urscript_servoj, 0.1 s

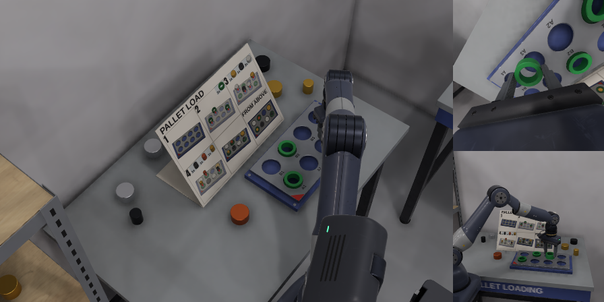R joints 57 49 63 0 68 -30, 364 -467 98, -1 0 -100, 46 89 0, 55. Torso joints 520. Base. Camera -172 582 1616, 40 -43 -81, -77 -64 -4
servoj([0.9936, 0.8615, 1.0916, -0.0019, 1.1941, -0.5171])
rq_move(128)
set_torso([0.520])
set_base([0.000, 0.000, 0.0000])

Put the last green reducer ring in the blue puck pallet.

servoj([1.0257, 0.9576, 0.9133, 0.0000, 1.2686, -0.5149])
rq_move(162)
set_base([0.000, 0.000, 0.0001])
